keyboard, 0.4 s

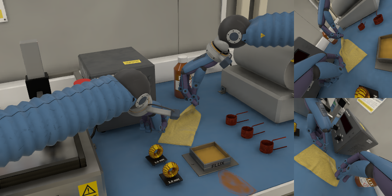R 126 399 805, 0 100 0, -92 0 40, 0, tips 12 40 143, 22 39 141, 5 50 144, -11 42 138. L -5 454 675, 1 100 5, -27 5 -96, 0, tips 35 -90 107, 30 -118 142, 6 -31 68, -9 -29 62. Camera 463, -2 43 90, 100 5 0

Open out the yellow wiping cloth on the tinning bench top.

R> d2 r2 w4 i1 e1 thumb 0 1 0
